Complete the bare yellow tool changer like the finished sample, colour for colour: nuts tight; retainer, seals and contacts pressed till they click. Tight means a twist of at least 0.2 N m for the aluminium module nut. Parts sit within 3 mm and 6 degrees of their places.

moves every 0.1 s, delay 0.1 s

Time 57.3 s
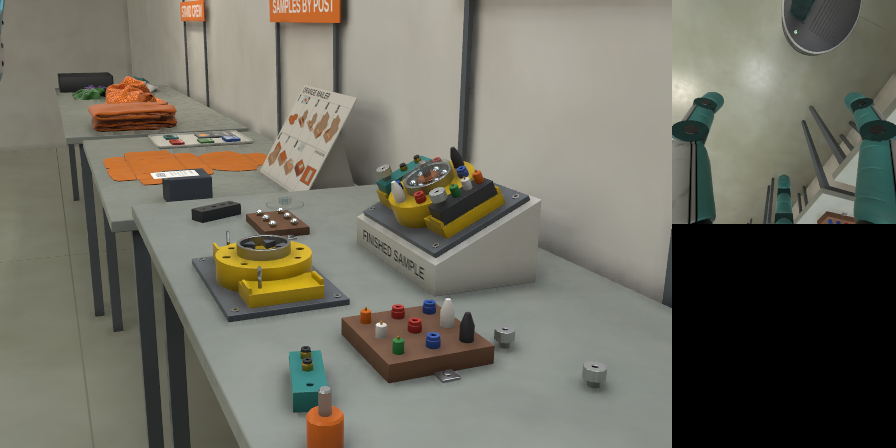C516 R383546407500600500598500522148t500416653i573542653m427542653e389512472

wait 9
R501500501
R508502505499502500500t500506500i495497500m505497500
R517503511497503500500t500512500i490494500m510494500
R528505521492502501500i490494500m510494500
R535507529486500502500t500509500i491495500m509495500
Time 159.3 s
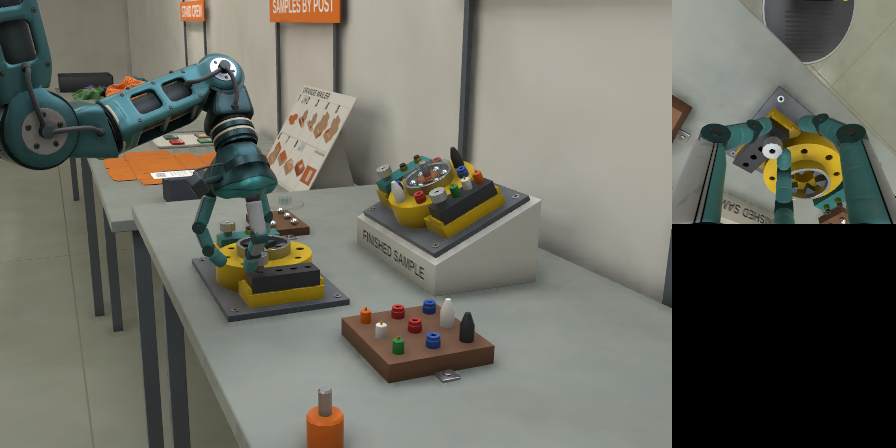C516 R468583494499600501447498585041t500474652i525514652m472516653e411534464

R513500495m504498499
R512500492499501500500m505497499
R508500490m507496498
R504500489m508496498
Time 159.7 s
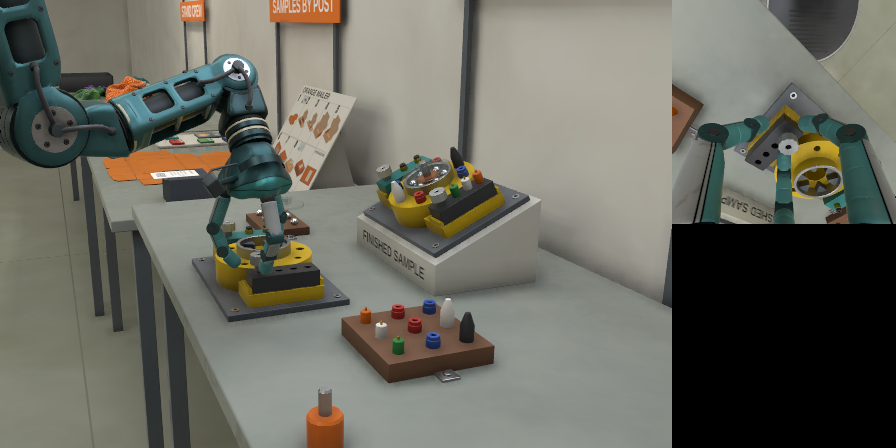C516 R473583492499600501448499585044t500471652i525514652m471517653e414533465

R509500497m507496498
R520500509m508496498
R518500514m504498499
R506500512m499501500
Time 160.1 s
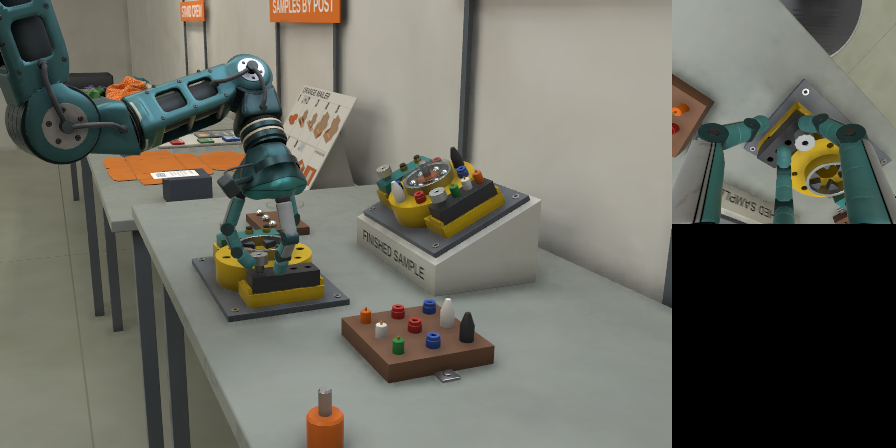C516 R479583493499600500448499586039t500471652i525514652m478513652e417533467

R498500511m497502501
R496500514
R498500515
R502500516i494497498
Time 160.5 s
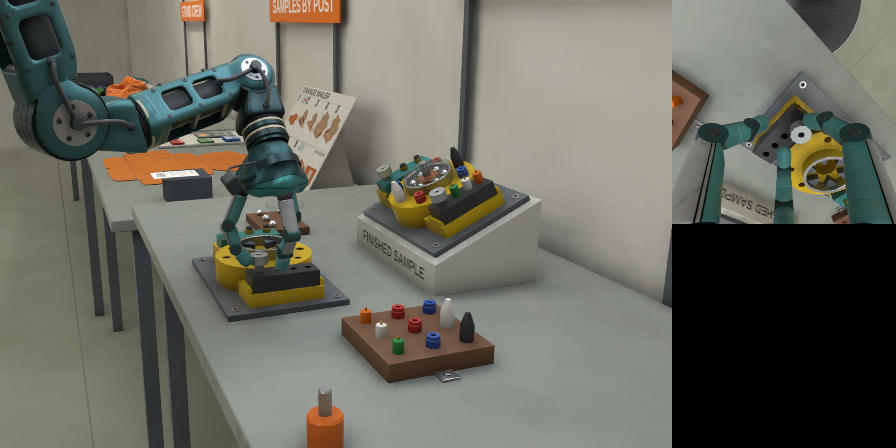C516 R478583496499600500448499585044t500471652i530517654m476514652e419532469

R506500514i493496498
R507499510i492495498
R498499510i491495497
R484499513i491495497
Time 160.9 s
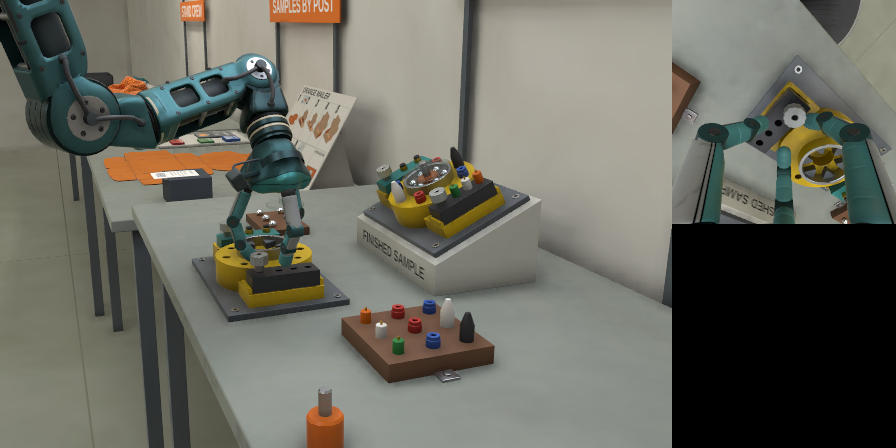C516 R479583502499600500448499585043t500471652i528516653m475514652e421531472

R479500508i496498499
R487500499i502501501
R493500492
R491501489i503502501
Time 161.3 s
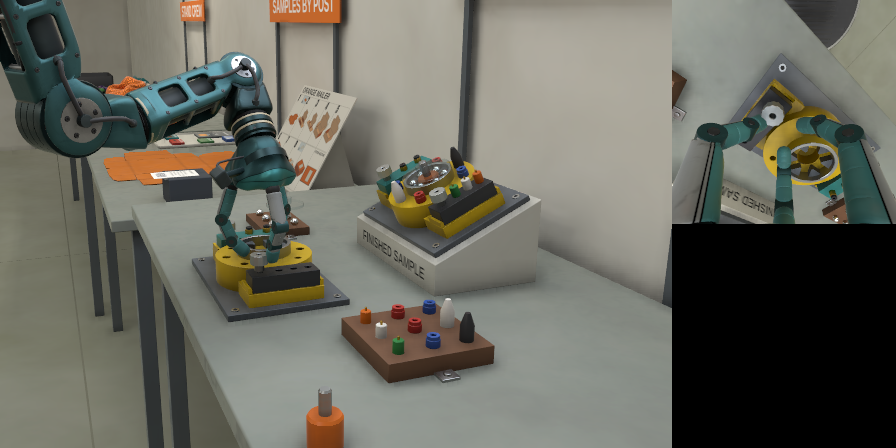C516 R474583504500600501448500585040t500469653i523513652m475514652e419532472

R488501489
R485500492t500505499
R485500497
R487501501t500508498
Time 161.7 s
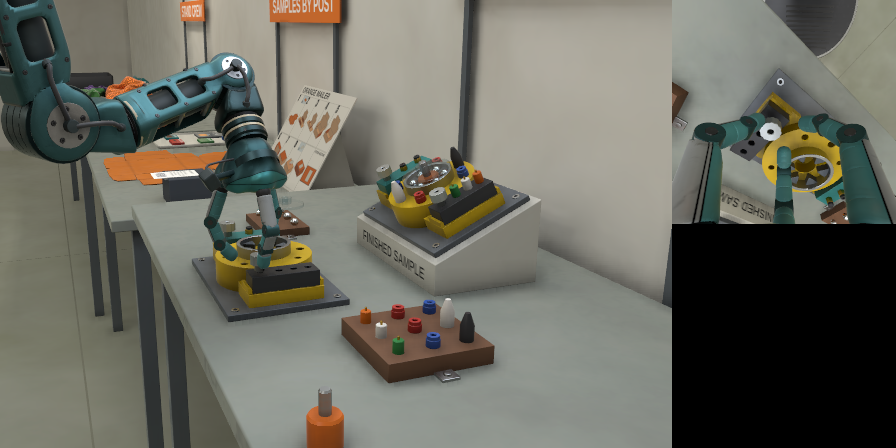C516 R470583500499600500448500585044t500466654i525514652m475514652e415533469

R492501494t500509498
R497501481
R503500479
R507499489t500498500
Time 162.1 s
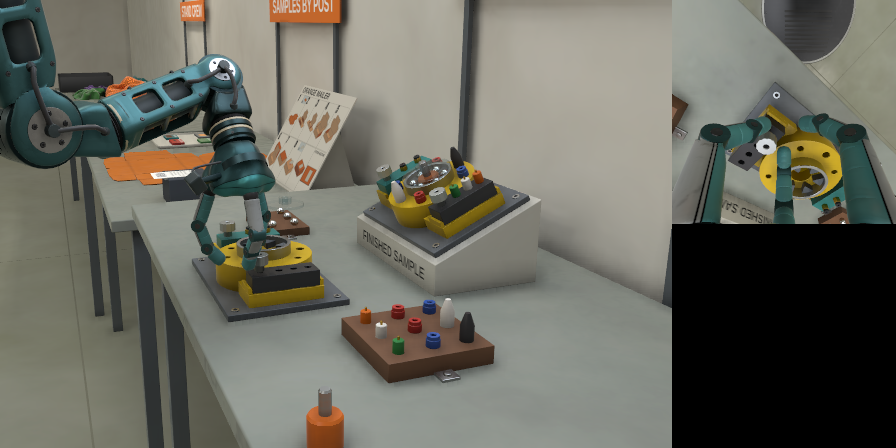C516 R467583495499600500448499586039t500474652i525514652m475514652e412534465

R510499497
R513500497t500497500
R513501495t500498501
R511500492m505497498
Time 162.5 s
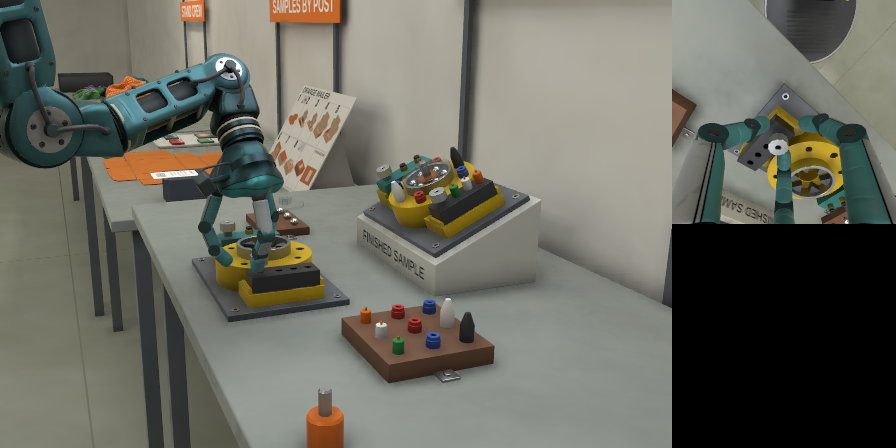C516 R470583494499600501447499585044t500472652i525514652m470517654e413534465

R508500489m507496498
R505500489
R510500497m508495497
R519500508m508495497
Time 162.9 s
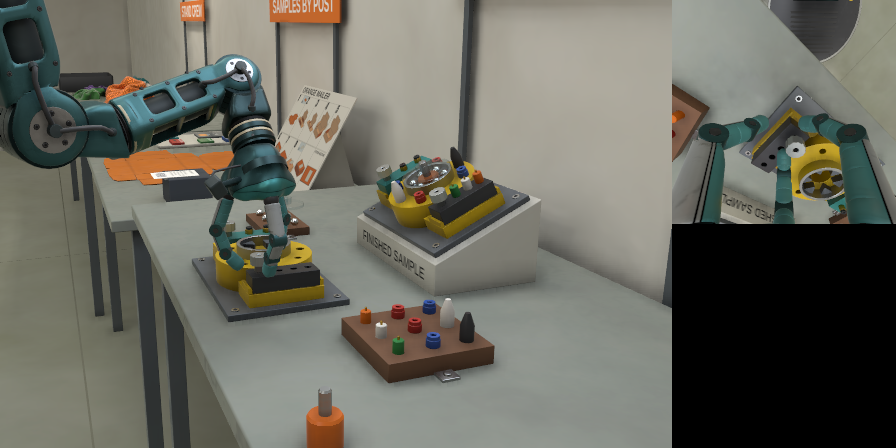C516 R474583490499600500448499586043t500471653i525514652m473516653e414533465

R518500513m503498499
R506500512m498501501
R497500511
R496500513
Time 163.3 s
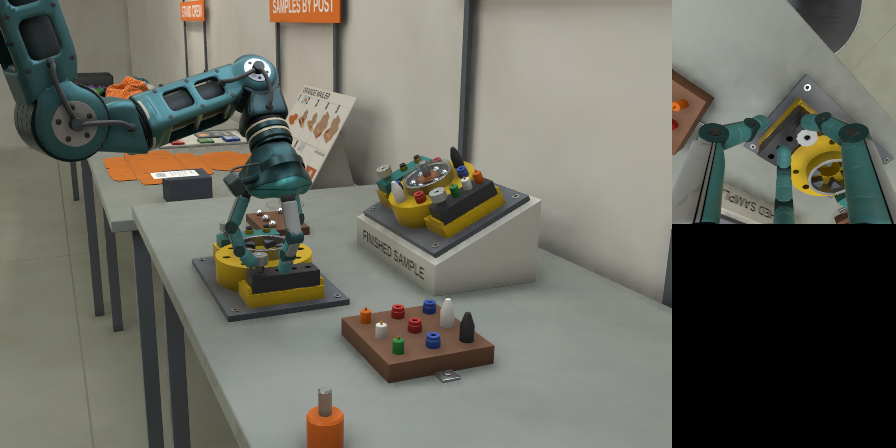C516 R479583494498600500448499585042t500471653i529516653m477513651e419532469

R499500514m498501501
R502500515i494497499
R506500514i493496498
R508500511i492495498
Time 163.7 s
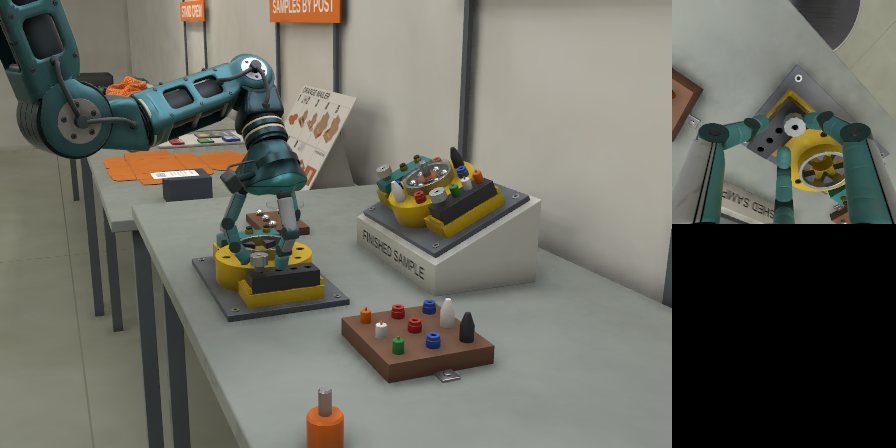C516 R478583499499600500448500585046t500471653i530518654m475514653e420532471

R506500506i491495498
Ri490494498
Ri491495498
Ri491495497
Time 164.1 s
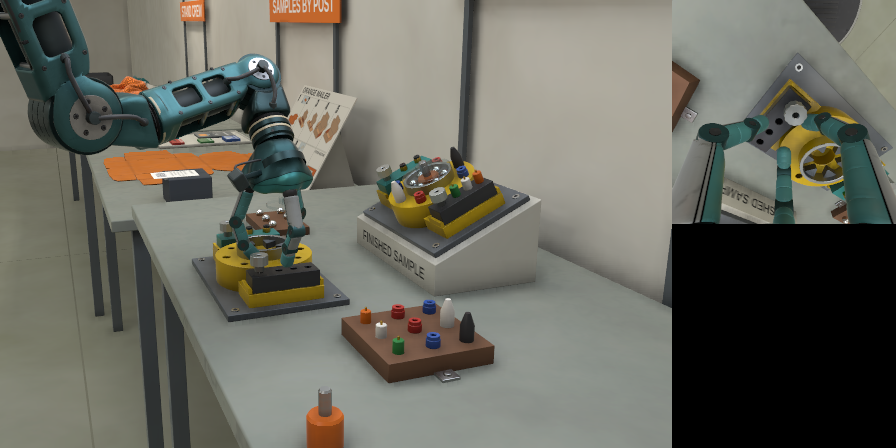C516 R479583502499600500448499585043t500470653i527515653m475515653e422531473

hold
R502499499
hold
hold
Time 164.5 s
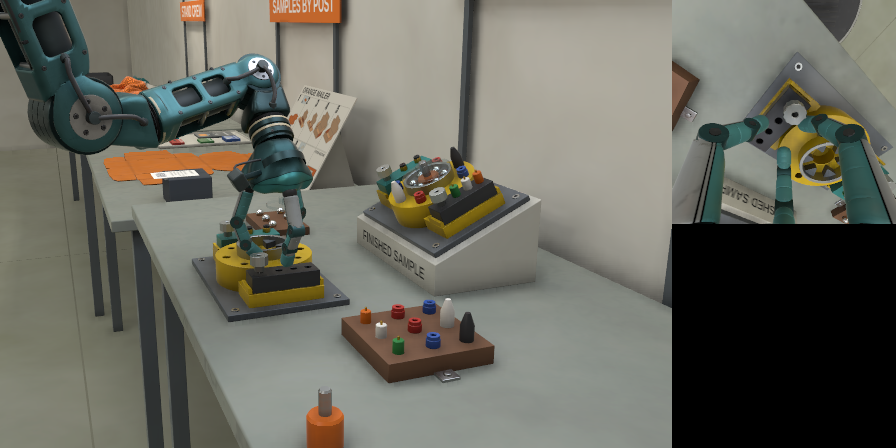C516 R479583502499600500448499586040t500470653i524514652m475515653e422531473

Ri496498498
hold
R498499500i497498498
R487499506
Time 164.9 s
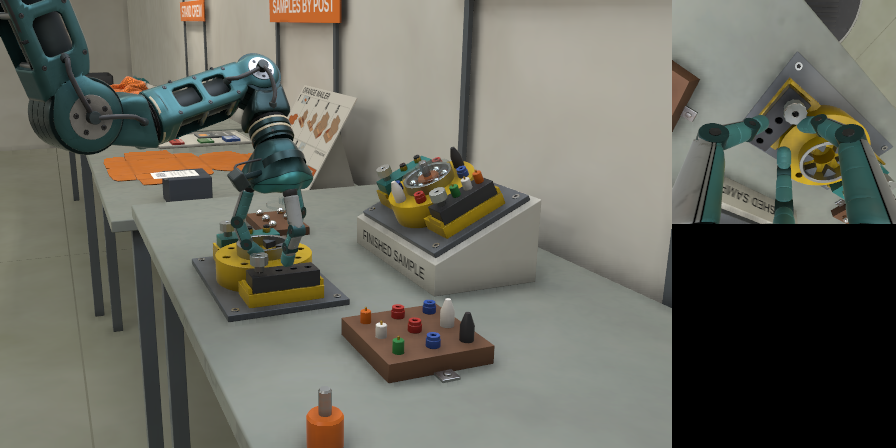C516 R479583502499600500448499586040t500470653i523513652m475515653e422531473

R479499510i499499500
R483500503i503502502
R491500495i504503502
R492501491t500501499
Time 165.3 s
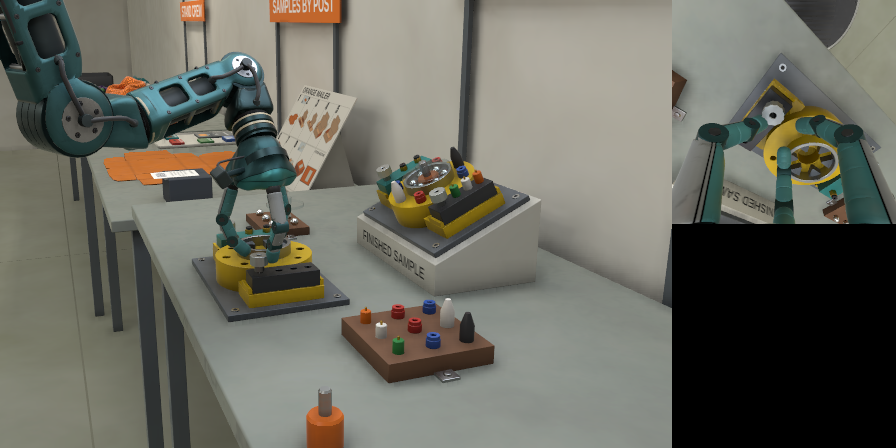C516 R474583504500600501448500585040t500469653i522513652m475515653e419532472

R490501490
R487501491
R485500495t500506498i501501500
R486500499t500508498
